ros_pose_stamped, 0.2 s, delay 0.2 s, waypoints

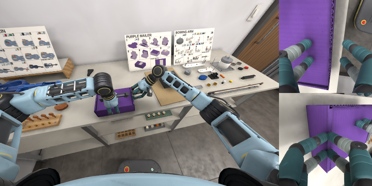R 498 32 80, -13 63 -76, -16 74 65, 0, tips 18 -3 130, 19 10 131, -19 9 132, -19 -4 129. L 416 144 81, 17 4 -99, -97 -20 -17, 52, tips 18 37 131, 19 -32 131, -19 -32 131, -19 36 131. Base. Head 0 50. Camera 126 -1 548, 64 0 -77, 0 -100 0
right_pose: {position: {x: 0.4977, y: 0.0320, z: 0.0805}, orientation: {x: 0.098, y: -0.933, z: -0.343, w: 0.032}}
right_gripper: {position: 0.0000}
right_thumb: {thumb_x: 0.0183, thumb_y: -0.0027, thumb_z: 0.1297}
right_index: {index_x: 0.0186, index_y: 0.0098, index_z: 0.1314}
right_middle: {middle_x: -0.0186, middle_y: 0.0092, middle_z: 0.1320}
right_ring: {ring_x: -0.0186, ring_y: -0.0038, ring_z: 0.1290}
left_pose: {position: {x: 0.4161, y: 0.1443, z: 0.0814}, orientation: {x: -0.771, y: 0.631, z: -0.053, w: 0.066}}
left_gripper: {position: 0.0524}
left_thumb: {thumb_x: 0.0184, thumb_y: 0.0369, thumb_z: 0.1313}
left_index: {index_x: 0.0186, index_y: -0.0317, index_z: 0.1310}
left_middle: {middle_x: -0.0186, middle_y: -0.0317, middle_z: 0.1312}
left_ring: {ring_x: -0.0186, ring_y: 0.0364, ring_z: 0.1309}
base: {forward: 0.0000, left: 0.0000, turn_left: 0.000}
head: {pan: -0.002, tilt: 0.873}

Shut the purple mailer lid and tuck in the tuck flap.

right_pose: {position: {x: 0.5076, y: -0.0180, z: 0.1105}, orientation: {x: 0.001, y: -0.938, z: -0.345, w: -0.027}}
right_gripper: {position: 0.0064}
right_thumb: {thumb_x: 0.0183, thumb_y: -0.0130, thumb_z: 0.1314}
right_index: {index_x: 0.0186, index_y: 0.0132, index_z: 0.1313}
right_middle: {middle_x: -0.0186, middle_y: 0.0131, middle_z: 0.1315}
right_ring: {ring_x: -0.0186, ring_y: -0.0131, ring_z: 0.1313}
left_pose: {position: {x: 0.4111, y: 0.1593, z: 0.1314}, orientation: {x: -0.653, y: 0.755, z: -0.040, w: 0.042}}
left_gripper: {position: 0.0569}
left_index: {index_x: 0.0186, index_y: -0.0376, index_z: 0.1316}
left_middle: {middle_x: -0.0186, middle_y: -0.0358, middle_z: 0.1313}
left_ring: {ring_x: -0.0186, ring_y: 0.0382, ring_z: 0.1308}
base: {forward: 0.0001, left: 0.0001, turn_left: 0.000}
head: {pan: -0.005, tilt: 0.874}
